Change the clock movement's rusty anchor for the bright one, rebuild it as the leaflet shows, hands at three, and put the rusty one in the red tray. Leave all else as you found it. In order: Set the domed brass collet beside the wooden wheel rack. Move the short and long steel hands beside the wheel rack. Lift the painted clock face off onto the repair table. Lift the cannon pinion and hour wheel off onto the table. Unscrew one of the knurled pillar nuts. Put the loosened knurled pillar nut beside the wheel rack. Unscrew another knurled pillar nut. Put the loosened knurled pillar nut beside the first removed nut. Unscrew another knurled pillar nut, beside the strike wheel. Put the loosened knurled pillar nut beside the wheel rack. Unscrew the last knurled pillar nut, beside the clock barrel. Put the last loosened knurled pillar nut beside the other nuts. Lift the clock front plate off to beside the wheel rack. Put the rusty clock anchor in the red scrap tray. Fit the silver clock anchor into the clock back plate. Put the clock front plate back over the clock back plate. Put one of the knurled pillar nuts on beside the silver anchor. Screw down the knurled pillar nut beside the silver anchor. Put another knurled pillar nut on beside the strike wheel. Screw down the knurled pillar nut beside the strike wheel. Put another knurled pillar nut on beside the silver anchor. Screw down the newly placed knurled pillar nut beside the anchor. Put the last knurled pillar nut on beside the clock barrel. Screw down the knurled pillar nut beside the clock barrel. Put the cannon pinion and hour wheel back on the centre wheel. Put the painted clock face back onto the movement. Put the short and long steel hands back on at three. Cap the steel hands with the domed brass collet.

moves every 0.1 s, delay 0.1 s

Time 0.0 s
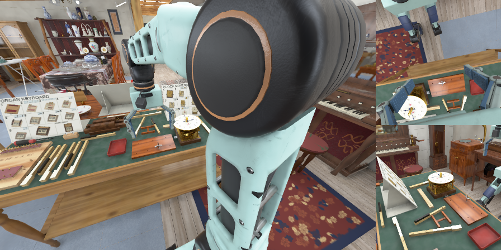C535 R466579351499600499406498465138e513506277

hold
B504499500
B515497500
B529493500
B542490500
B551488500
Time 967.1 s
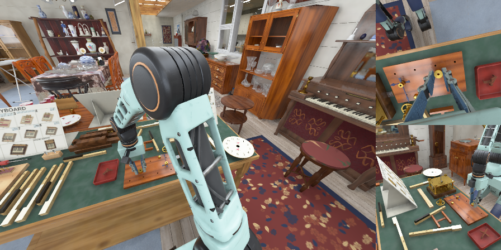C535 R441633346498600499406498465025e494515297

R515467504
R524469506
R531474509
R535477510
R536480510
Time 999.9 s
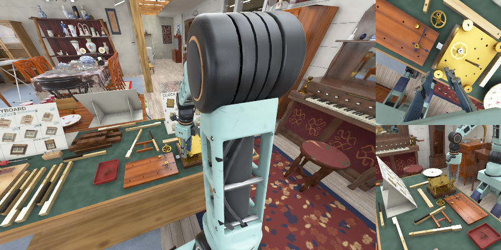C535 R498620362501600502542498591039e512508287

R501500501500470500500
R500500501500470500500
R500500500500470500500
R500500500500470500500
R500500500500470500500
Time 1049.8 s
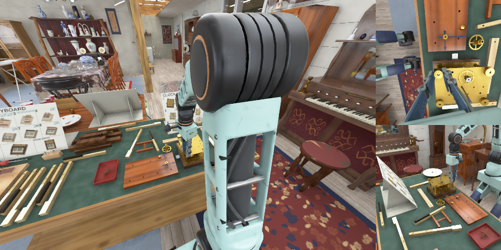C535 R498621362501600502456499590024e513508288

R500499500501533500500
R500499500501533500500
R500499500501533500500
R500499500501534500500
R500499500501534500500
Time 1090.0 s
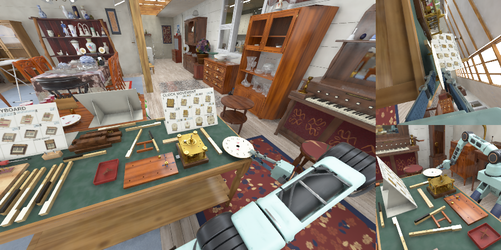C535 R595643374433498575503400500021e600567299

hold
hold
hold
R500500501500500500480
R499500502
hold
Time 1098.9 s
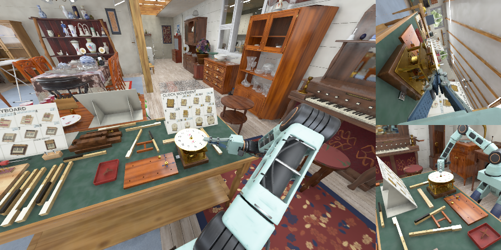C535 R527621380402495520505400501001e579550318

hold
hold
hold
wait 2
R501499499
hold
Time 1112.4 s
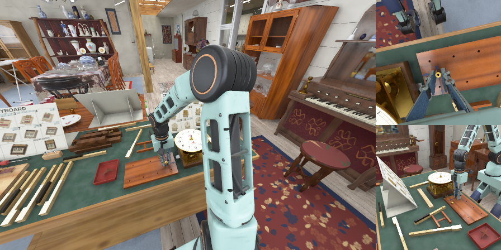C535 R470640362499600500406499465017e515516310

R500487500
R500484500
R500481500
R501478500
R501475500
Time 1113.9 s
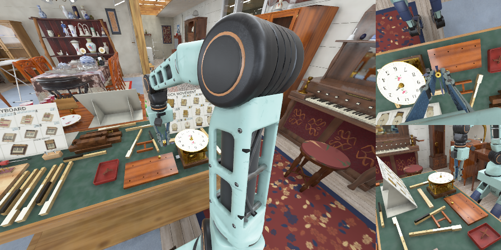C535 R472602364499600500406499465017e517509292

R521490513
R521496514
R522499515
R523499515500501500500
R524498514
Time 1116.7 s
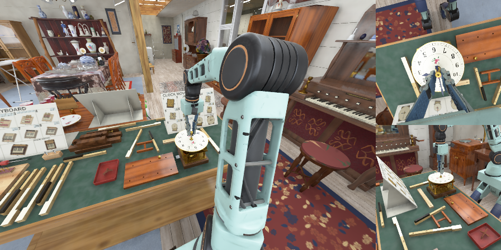C535 R505605384498600499406498466017e526512302

R501503500
R500503500
hold
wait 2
R500501500
hold
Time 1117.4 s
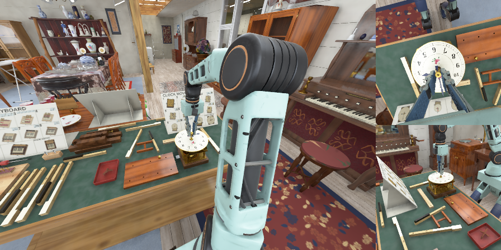C535 R506606384498600499406498466017e526513302

R499502500
R499502500
R500502500
hold
R500501500
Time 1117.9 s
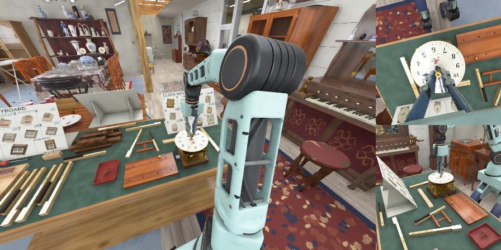C535 R505607384498600499406498466017e526513303

R500502500
R500502499
R500502499
R500501500
R500501501
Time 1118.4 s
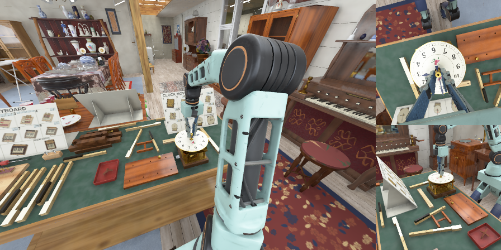C535 R505608384498600499406498466017e526513303

R500501501
R500502500
hold
R500501500
R500501500
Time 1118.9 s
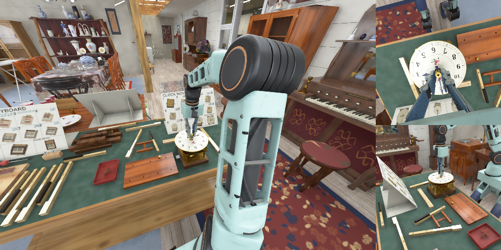C535 R505609384498600499406498466017e527513303

hold
hold
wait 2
R500501500
R500502500
R500502500
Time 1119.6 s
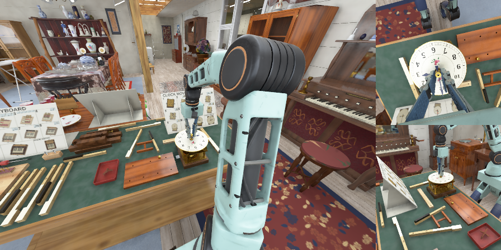C535 R505609384498600499406498466017e527513303

R500502500
hold
R500500500
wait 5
R500500501
R501500501
hold
hold
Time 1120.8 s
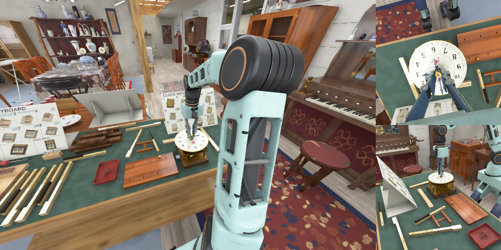C535 R505610384498600499406498466017e527513303

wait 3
R500501500
hold
R500502500
hold
R500501500
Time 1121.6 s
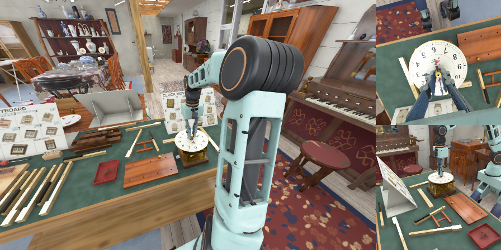C535 R506610384498600499406498466017e527513304

R500501500
R499502500
hold
R500501500
R500501500
R500502500
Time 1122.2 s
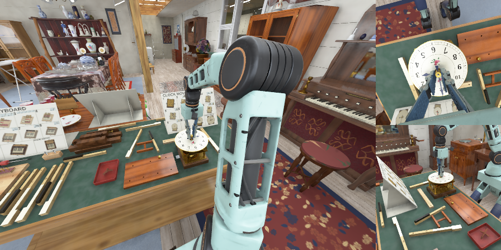C535 R505611384498600499406498466017e527513304

hold
R500502500
hold
R500502500
hold
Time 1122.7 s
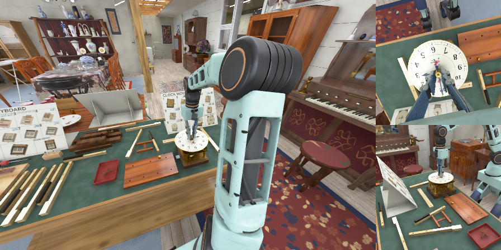C535 R505612384498600499406498466017e527513304

R500502500
R500502500
hold
R500500500
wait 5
R500500500500500500515
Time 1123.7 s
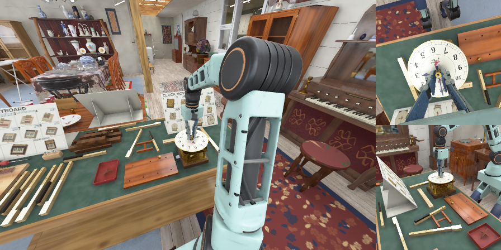C535 R505612384498600499406498466017e527513304

hold
hold
hold
hold
hold
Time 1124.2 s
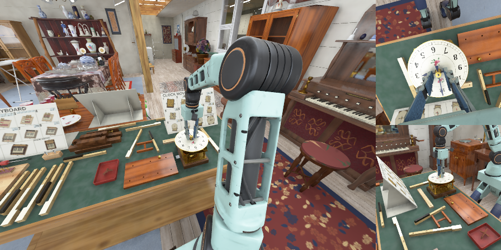C535 R505612384498600499406498466032e527513304

R500496500
R501491500
R501485499
R499481498
R491477497
R481477496
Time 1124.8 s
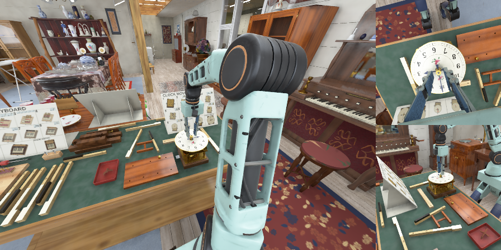C535 R505606384498600500406498466032e526512302

R469486494
R459497491
R455504490
R455506489
R455507490
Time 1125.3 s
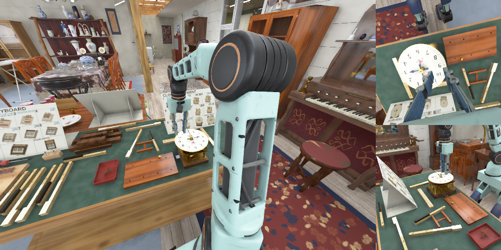C535 R490600381498600500406498466032e521512301

R456507492
R457509492
R460513491
R470524493
R480535496
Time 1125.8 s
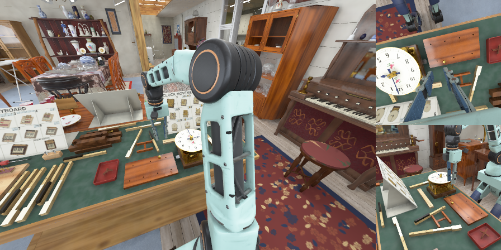C535 R464605375499600499406499466032e514515306

R490542499500499501500e497510517
R498542501
R501539501
R500534499
R500526500
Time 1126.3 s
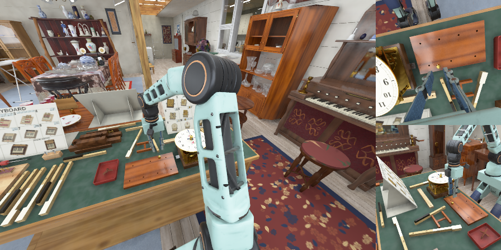C535 R458625374499600499406498465032e511520315

R500520500
R500513500
R501507500
R501503500
hold
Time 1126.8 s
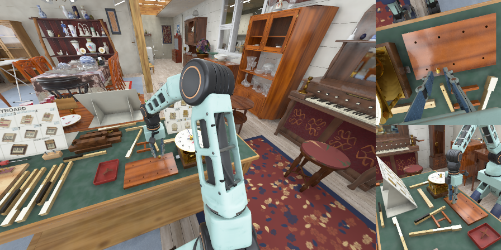C535 R458637374498600499406498465032e509522319

hold
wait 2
R500503500
R500505500
R500506500
R501506500
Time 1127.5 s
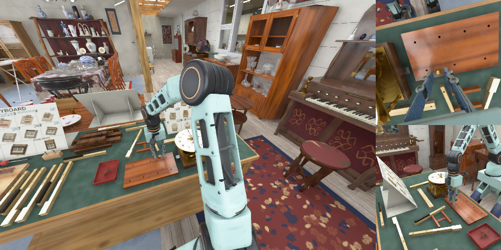C535 R459638374498600499406498465032e509523319

R500506500
R500505500
R500503500
hold
hold
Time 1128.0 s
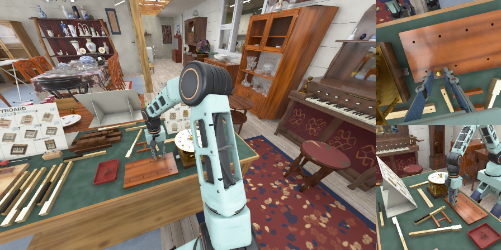C535 R459641374498600499406498465032e509524320

R500500500500500499476
hold
R499500500500500500500
R500500500
hold
hold
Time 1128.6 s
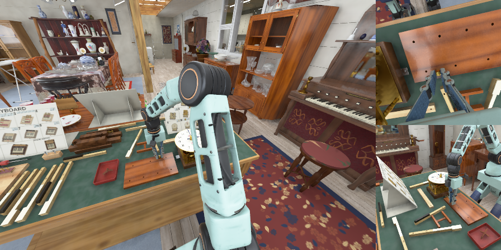C535 R459641374499600499406499465016e508524320

hold
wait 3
R500497500
R499494500
R499490500
R499487500
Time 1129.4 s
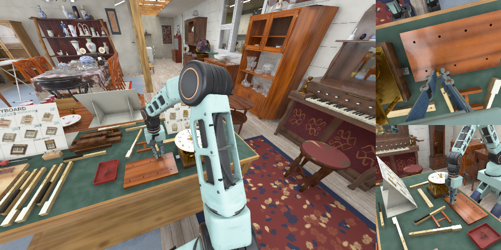C535 R459639374499600499406498465015e509523320

R500482500
R500478500
R500473500
R501470499
R500468499
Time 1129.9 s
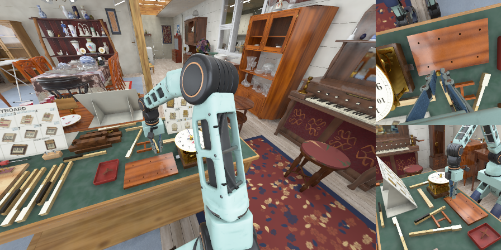C535 R458627374498600500406498465015e510520315

R499467499e505493491
R500467500
R502468501
R505467501
R510469502
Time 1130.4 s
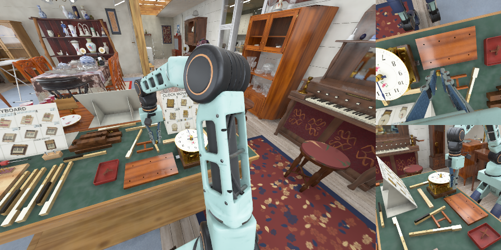C535 R459609374498600500406498465015e512516309

R518476504
R526482506
R530490507
R532496507
R533498508
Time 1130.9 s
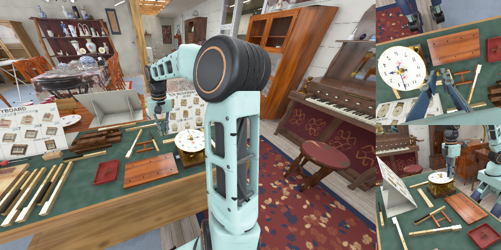C535 R470599376498600500406498465015e516513304

R534498508
R533499507
R533499507
R533498507
R533499508
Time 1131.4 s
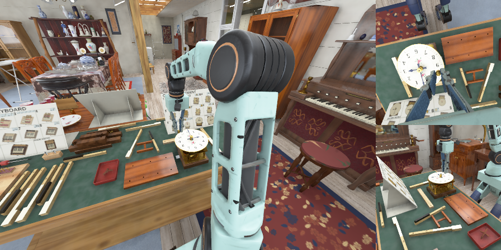C535 R490598381498600500406498465015e521512300

R531501507
R527503506
R521507505
R514511504
R507512502
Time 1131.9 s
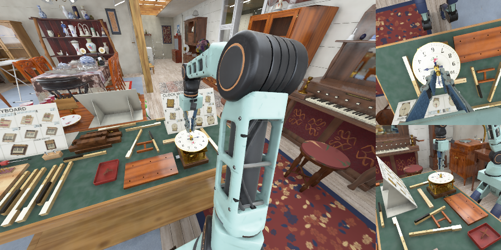C535 R504599384498600499406498465015e525512300

R503510500
R501507500
R500504500
hold
hold
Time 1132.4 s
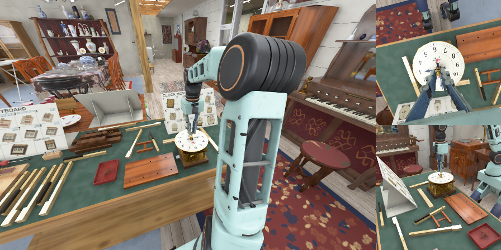C535 R506604384499600499406499465015e525512302

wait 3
R500501500
R499501500e504501500
R499502500
hold
R499502500
R500502500
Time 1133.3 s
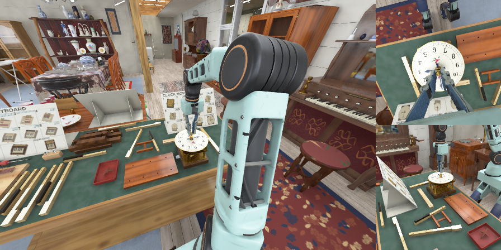C535 R505604384499600499406498465015e526512302

R500502500
hold
R500501500
R500502500
hold
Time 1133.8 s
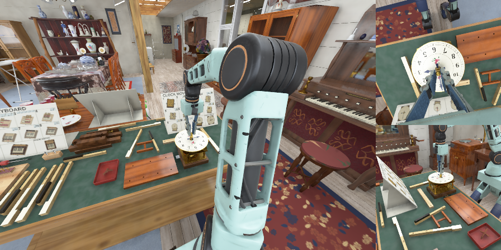C535 R505605384499600499406498465015e526512302

R500502499
hold
hold
R500500500
hold
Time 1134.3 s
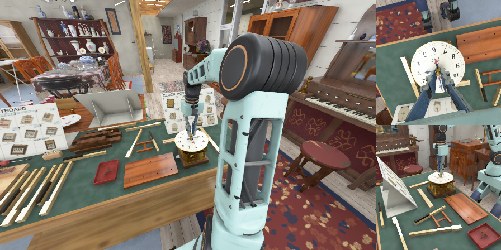C535 R505606384499600499406499465015e526512302

hold
hold
R500501501
hold
hold
R500501500
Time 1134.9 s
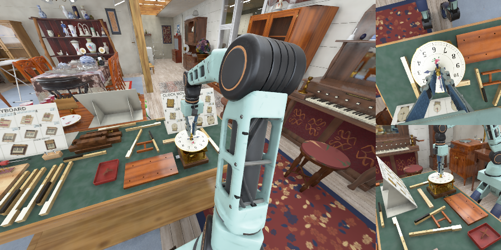C535 R505606384499600499406498465015e526513302

hold
R500501500
R500501500
hold
R500501500
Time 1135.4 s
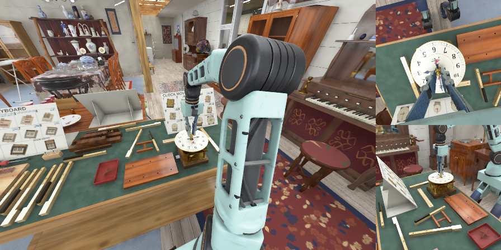C535 R505607384499600499406499465015e526513303

R500501500
R500501500
R500501500
R500502500
R500502500
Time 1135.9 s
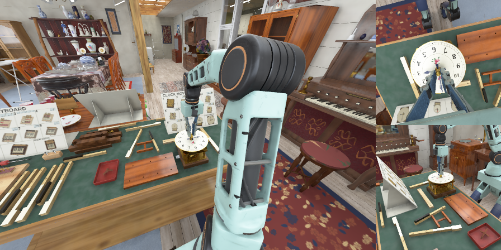C535 R505607384499600499406499465015e526513303

R500503500
hold
R500504500
hold
R500505500
hold
R500506500
hold
hold
R500504500
R500502500
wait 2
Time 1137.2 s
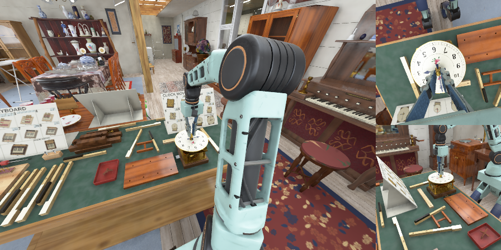C535 R505607385499600500406499465015e526513303

R500500500
hold
hold
hold
R500500500500500500540
R500500500500500500540
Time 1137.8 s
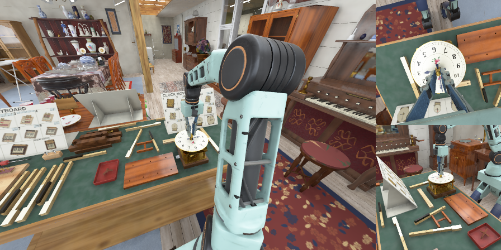C535 R505607384499600499406499465015e526513303

R500500500500500500540
R500500500500500500540
R500500500500500500540
R500500500500500500540
R500500500500500500540
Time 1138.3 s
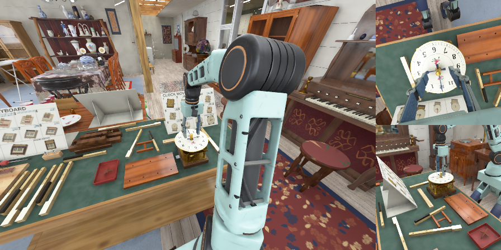C535 R505607384499600499406499465065e526513303

R500501500500500500540
R500501500500500500537
R500500500
hold
hold
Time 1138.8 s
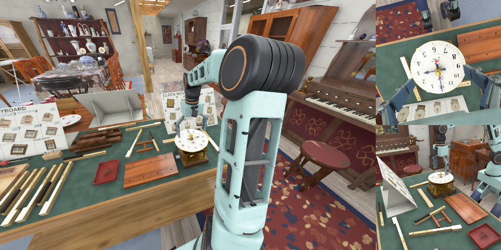C535 R505607384499600499406499465138e526513303

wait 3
R500499500
R500496500
R500491500
R500487500
R500482500
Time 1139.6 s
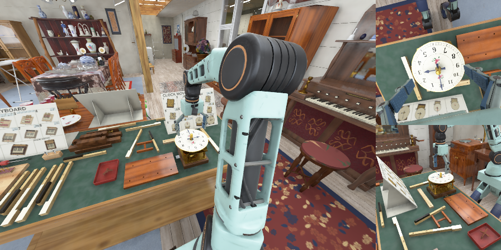C535 R505605384499600499406499465138e526512302

R500479500
R499475499
R497473498
R494475496
R492481495
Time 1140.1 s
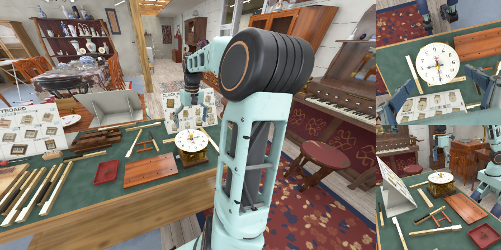C535 R505592384499600500406499465138e525511299

R492487493
R492492493500500501500
R494495494
R496496496
hold
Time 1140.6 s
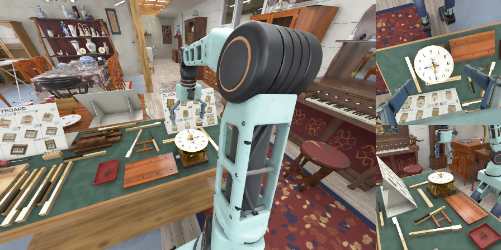C535 R501586380498600500406498465138e524510295

hold
hold
hold
hold
hold
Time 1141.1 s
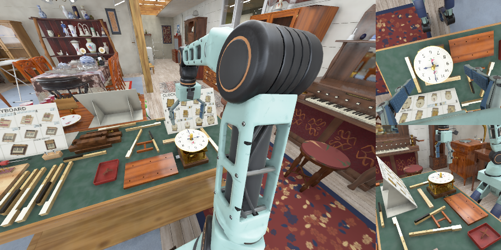C535 R500585380498600500406498465138e523510295

hold
hold
hold
hold
hold
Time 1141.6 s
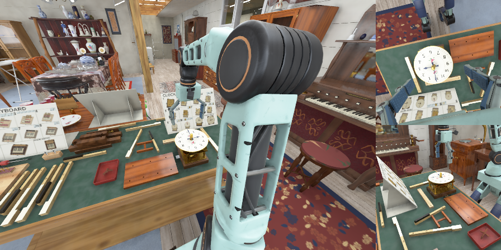C535 R500585380498600500406498465138e523510295

done
